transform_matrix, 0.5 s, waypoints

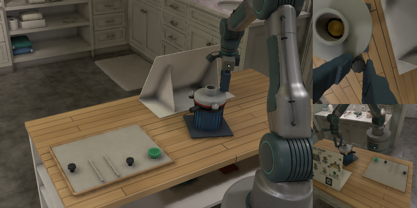R 596 -185 164, 12 -7 -99, 85 -51 14, 25. Camera -511 624 805, 80 -37 -48, -41 -91 2
matrix: 0.515 0.848 0.122 0.596 0.857 -0.510 -0.072 -0.185 0.001 0.142 -0.990 0.164; gripper: 0.025

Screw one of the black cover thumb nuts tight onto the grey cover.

matrix: 0.999 0.040 0.006 0.587 0.040 -0.989 -0.140 -0.190 0.001 0.141 -0.990 0.163; gripper: 0.011
